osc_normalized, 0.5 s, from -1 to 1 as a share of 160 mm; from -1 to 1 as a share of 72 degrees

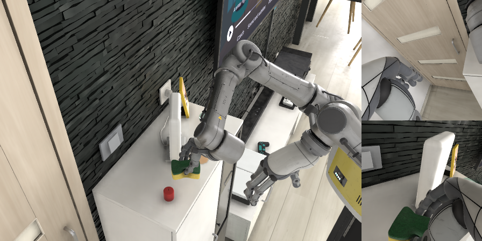R 645 -202 105, 43 -6 -90, -14 -99 0, 37, tips 14 22 134, 25 75 135, 7 77 135, -12 74 132. L 517 98 310, 0 0 -100, -100 0 0, 104, tips 9 10 133, 25 -112 135, 6 -113 135, -11 -113 131. Camera 878 534 987, -21 -72 -66, -96 29 0

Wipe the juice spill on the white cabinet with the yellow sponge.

[-0.440, -0.332, -0.270, 0.002, -0.005, 0.133, 0.50, -0.001, -0.020, 0.003, 0.001, 0.006, 0.002, 0.000, 0.007, 0.003, 0.000, 0.000, 0.000, 0.001, -0.004, 0.000, 0.000, 0.000, 0.000, -1.00, 0.000, 0.000, 0.000, 0.000, 0.000, 0.000, 0.000, 0.000, 0.000, 0.000, 0.000, 0.000]
